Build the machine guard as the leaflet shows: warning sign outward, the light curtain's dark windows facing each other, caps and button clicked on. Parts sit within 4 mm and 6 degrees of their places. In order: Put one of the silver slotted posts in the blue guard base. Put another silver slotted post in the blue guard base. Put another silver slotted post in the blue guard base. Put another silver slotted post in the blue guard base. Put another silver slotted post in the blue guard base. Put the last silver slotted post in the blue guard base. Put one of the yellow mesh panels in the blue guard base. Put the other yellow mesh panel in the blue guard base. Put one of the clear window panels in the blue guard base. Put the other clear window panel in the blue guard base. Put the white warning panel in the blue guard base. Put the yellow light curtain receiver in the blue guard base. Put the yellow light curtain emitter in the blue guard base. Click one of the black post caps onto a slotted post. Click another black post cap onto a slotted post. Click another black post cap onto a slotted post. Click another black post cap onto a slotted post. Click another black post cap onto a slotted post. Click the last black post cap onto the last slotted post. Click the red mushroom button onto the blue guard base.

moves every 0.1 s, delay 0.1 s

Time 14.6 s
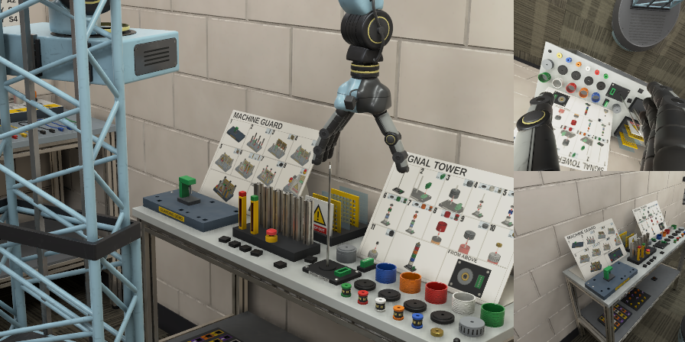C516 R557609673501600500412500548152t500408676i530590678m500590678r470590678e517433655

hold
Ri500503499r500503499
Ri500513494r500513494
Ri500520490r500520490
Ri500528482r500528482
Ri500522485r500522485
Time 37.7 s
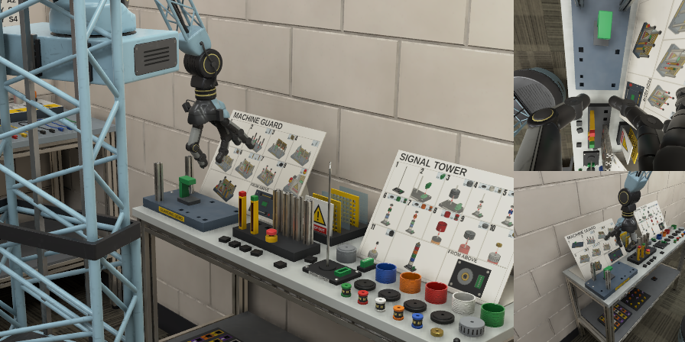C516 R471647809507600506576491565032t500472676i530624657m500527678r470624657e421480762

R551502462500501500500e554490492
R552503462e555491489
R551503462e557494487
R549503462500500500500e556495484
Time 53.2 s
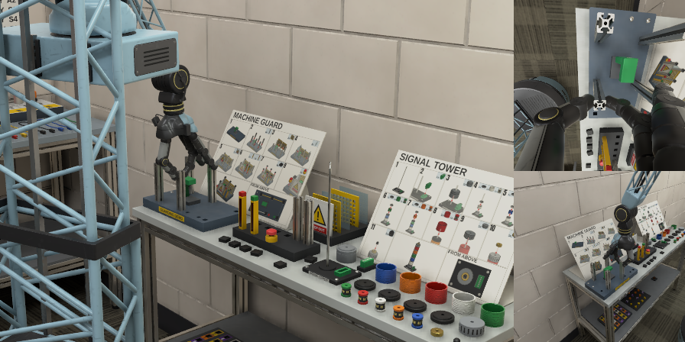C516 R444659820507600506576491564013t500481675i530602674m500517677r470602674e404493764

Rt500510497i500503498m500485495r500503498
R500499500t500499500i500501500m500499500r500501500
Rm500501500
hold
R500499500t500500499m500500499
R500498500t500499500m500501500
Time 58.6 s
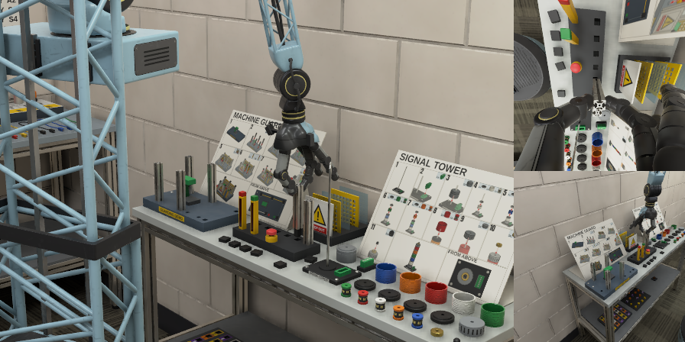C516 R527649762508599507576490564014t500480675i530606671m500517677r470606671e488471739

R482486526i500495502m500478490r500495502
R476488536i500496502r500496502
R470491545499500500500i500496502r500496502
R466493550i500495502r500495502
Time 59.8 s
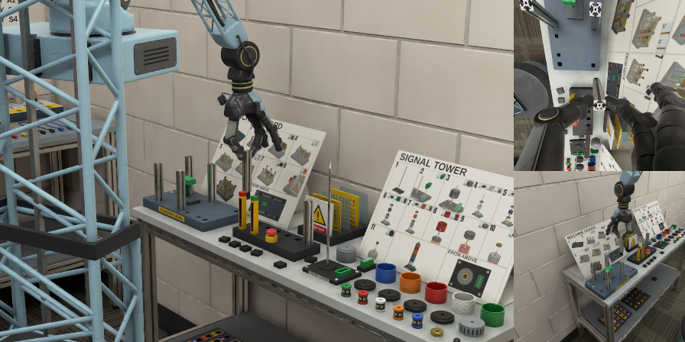C516 R492642813506600505576492564014t500480675i530595676m500517677r470595676e437481762

R491506513
R496508505
R499508501
R501505500
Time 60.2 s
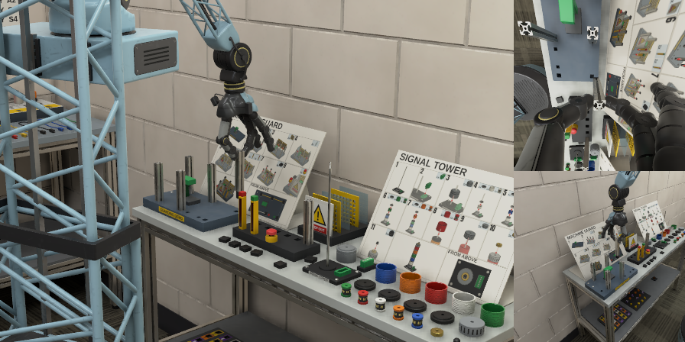C516 R488644819507600504576492564014t500480675i530595676m500517677r470595676e432486763

hold
hold
hold
R497505497
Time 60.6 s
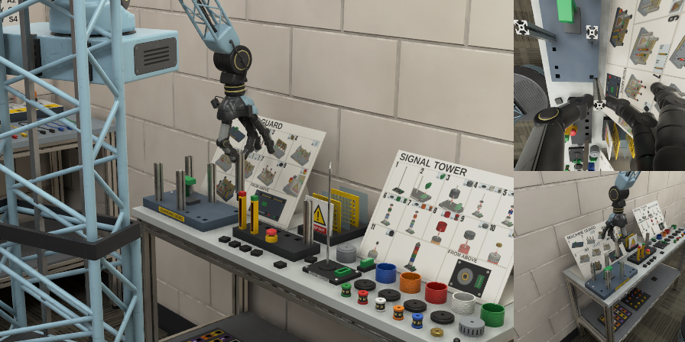C516 R488645819507600505576492564014t500480675i530595676m500517677r470595676e433487764

R495510495
R494514494
R495515495
R497514496
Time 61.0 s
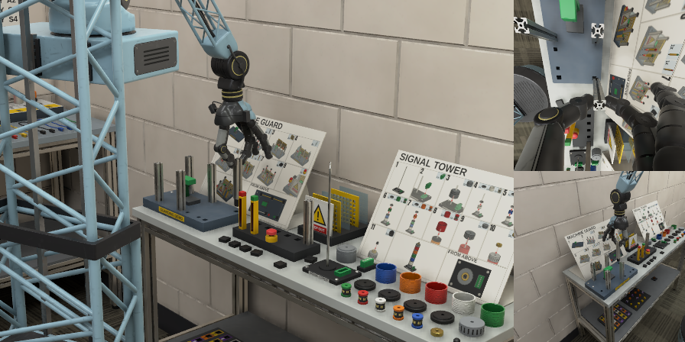C516 R486650818507600505576492564014t500480675i530595676m500517677r470595676e433488764

R499512498
R500512500
R500513500
R500512500
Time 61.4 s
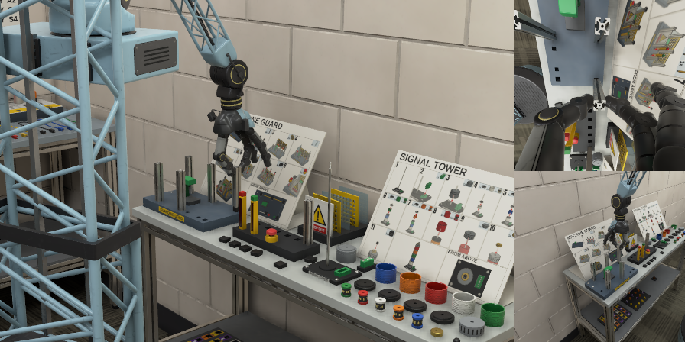C516 R485655817507600505576492564014t500480675i530595676m500517677r470595676e434492765

R500511499
R500507499
hold
hold
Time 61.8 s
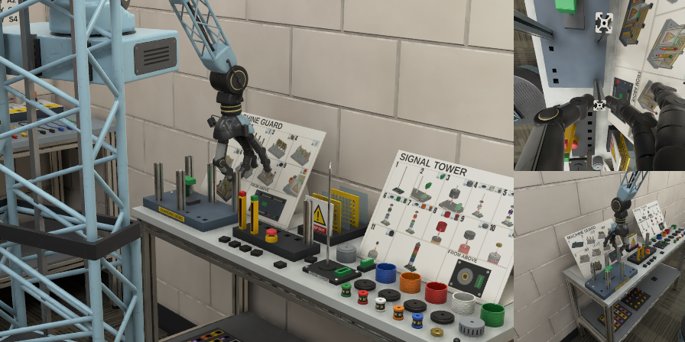C516 R485659817507600505576492564014t500480675i530595676m500517677r470595676e435496765

Rt500516494i500499500m500477490r500499500
Rt500512495m500482493
Rt500504499i500501500m500494498r500501500
R501500500t500499500i500501500m500501500r500501500
hold
Rt500499500
Rt500499500m500500499
R500498500t500497500m500502500
R500494500t500494500i500509495m500505500r500509495
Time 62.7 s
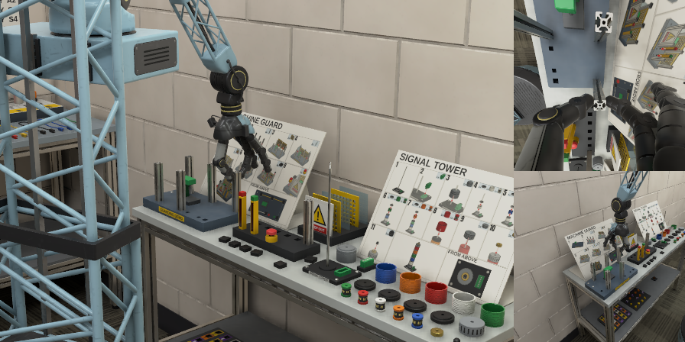C516 R485659817507600505576492564018t500478676i530595676m500520678r470595676e435496765

R500490500t500494500i500517491m500505500r500517491
R500485500t500497500i500517490m500504500r500517490e495490499
R500482499t500498500i500516489r500516489e495486498
R502482497t500498500i500514490m500503500r500514490e498486498
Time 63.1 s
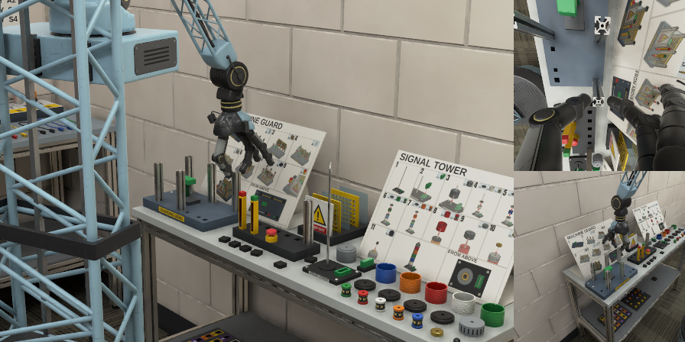C516 R486655817507600505576492564028t500473676i530609669m500524677r470609669e434493765

R506484493i500511492r500511492
R512490484i500507495r500507495
R518491478
R525495467i500501499r500501499
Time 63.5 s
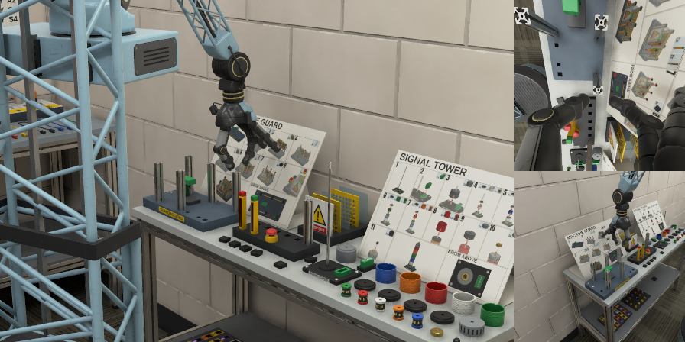C516 R489648812507600505576491564032t500471676i530624658m500527678r470624658e437484763

R530496461
R535498454
R537499451
R539500449500500500500e551485480
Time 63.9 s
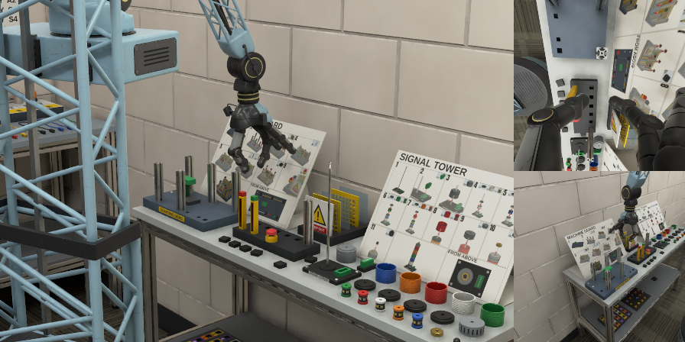C516 R502647796507600505576491564033t500471676i530625657m500527678r470625657e455477757

R539501449e553487477
R539502449e555491474
R538503449500500500500e554492471
R536502452e551494470
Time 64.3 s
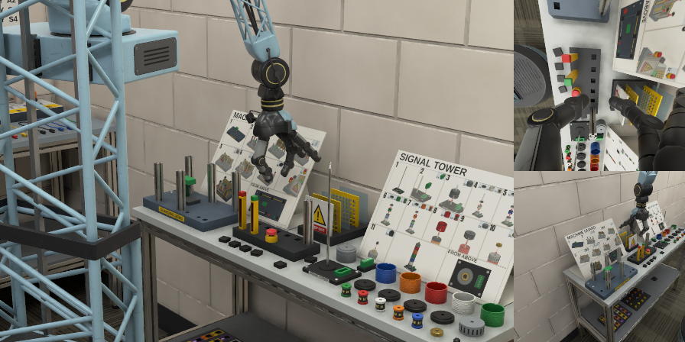C516 R518648774507600506576491565033t500471676i530625657m500527678r470625657e477472746

R532502457e546496470
R527502465e537498474
R521503472e528500479
R514502482501500500500e518500486
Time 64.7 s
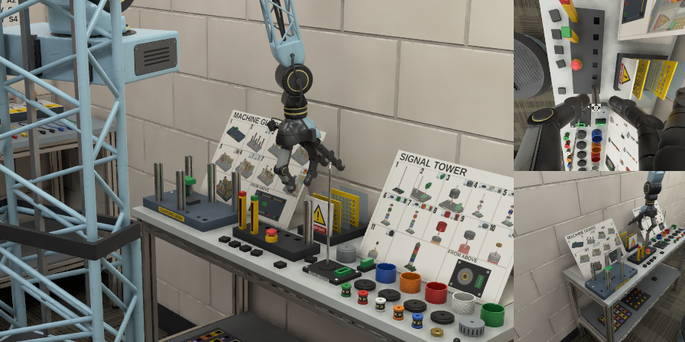C516 R530649759508600506576490565033t500471676i530625657m500527678r470625657e491471737

R508501488e511499491
R504500495500500500500e504500497
Re501501500
hold
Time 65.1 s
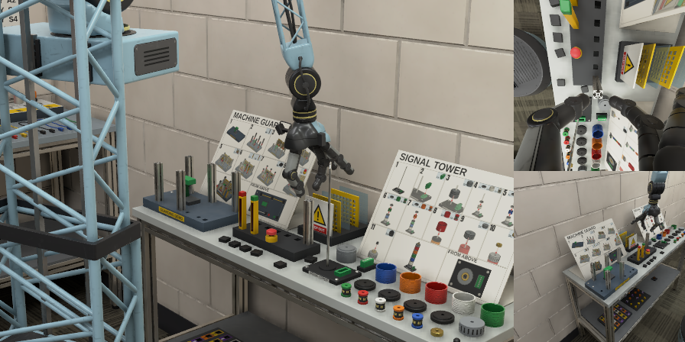C516 R534649753508599506576490565033t500471676i530625657m500527678r470625657e497471732

hold
R499505499
R500511499
R500517500
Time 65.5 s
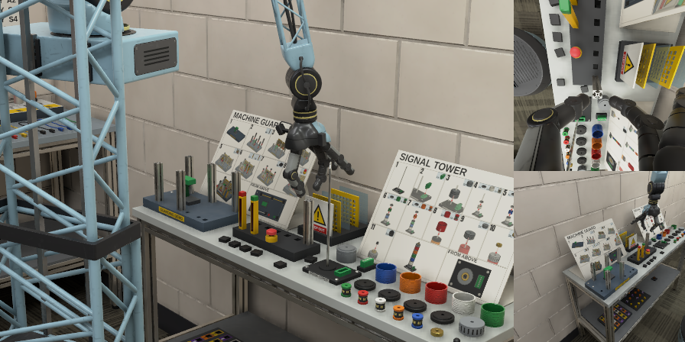C516 R534650753508600506576490565033t500471676i530625657m500527678r470625657e497471732

R500520500t500501500
R499518500t500505500m500496500
R500513500t500508500m500492500
R500506500t500506500m500490500
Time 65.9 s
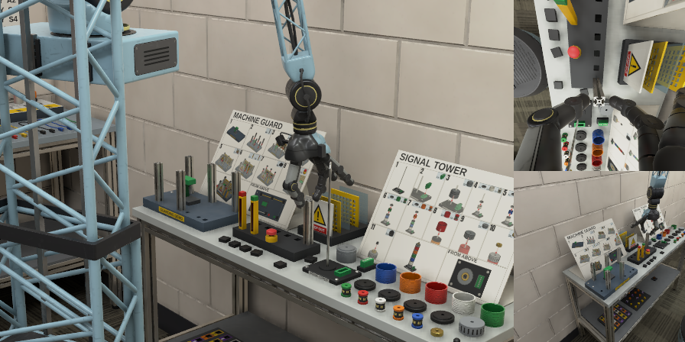C516 R534657753507600506576490565031t500472676i530625657m500527678r470625657e500478733

Rt500506499i500498502m500492498r500498502
Rt500501500i500500499m500501500r500500499
Rt500503499i500499500m500496499r500499500
Rt500512495i500497502m500482493r500497502
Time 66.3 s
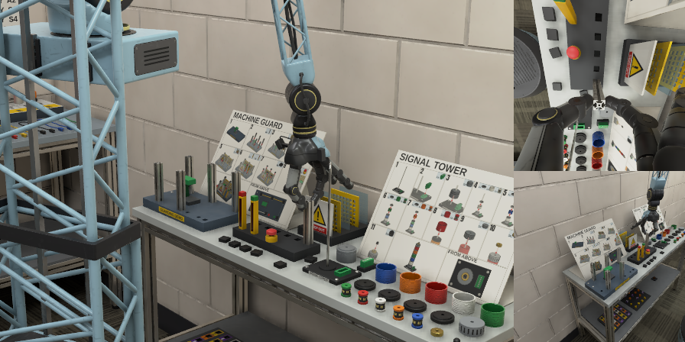C516 R534659753508600506576490565018t500478676i530624658m500519677r470624658e500480733

Rt500521491i500496503m500468485r500496503
Rt500523490i500495504m500466483r500495504
Ri500495504r500495504
Ri500496503r500496503
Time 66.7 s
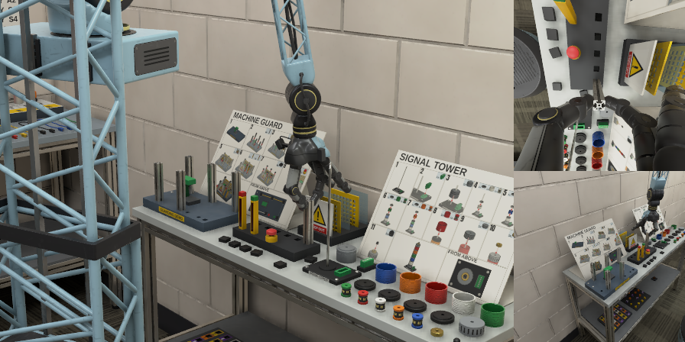C516 R534659753508600506576490565013t500480675i530614666m500516677r470614666e501480733

Ri500497502r500497502
Rm500468484
hold
R500496500i500498501r500498501
R500491500
R500483500i500497502r500497502
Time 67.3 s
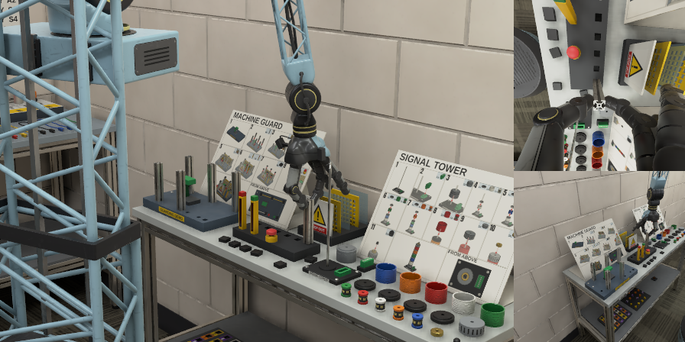C516 R534658753508600506576490565013t500480675i530608670m500517677r470608670e500479733

R500475500t500521491i500496502m500469484r500496502
R497468503
R492465505499500500500
R483462512i500497502r500497502
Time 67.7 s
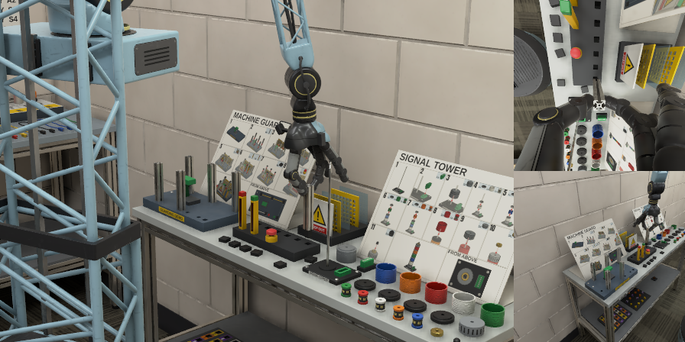C516 R533647754508599506576490564013t500480675i530603673m500517677r470603673e497470732

R475460517i500496502r500496502
R465461525
R458463530i500499500m500468484r500499500
R452467534i500498500r500498500
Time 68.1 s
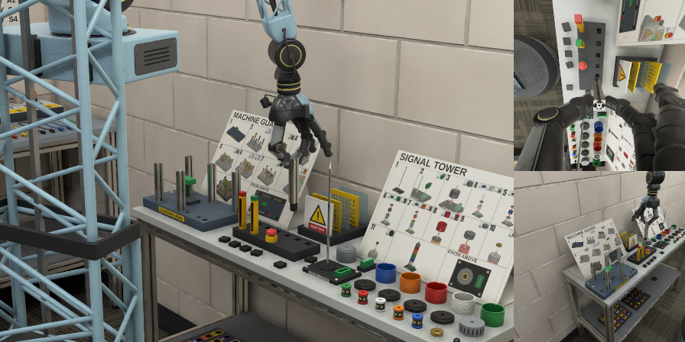C516 R519629763508600506576490564013t500480675i530599675m500517677r470599675e475454738

R451472535e433483520
R450479535i500496502r500496502e435491519
R449487536499500501500
R448496537
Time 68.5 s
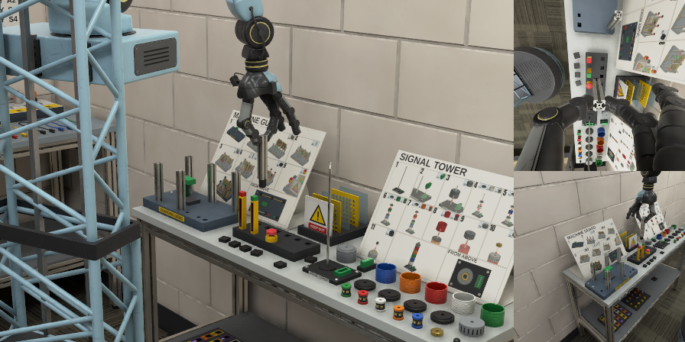C516 R501620776507600506576491564013t500480675i530597675m500517677r470597675e456449743

R449504536499500500500
R450515535
R452525533
R459533528
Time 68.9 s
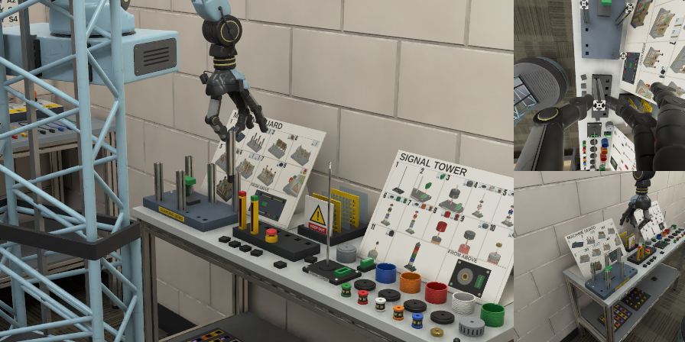C516 R480624791507600505576492564013t500480675i530595676m500517677r470595676e434453750

R468536523e477533517
R478535515e487532515
R486533509
R494526504
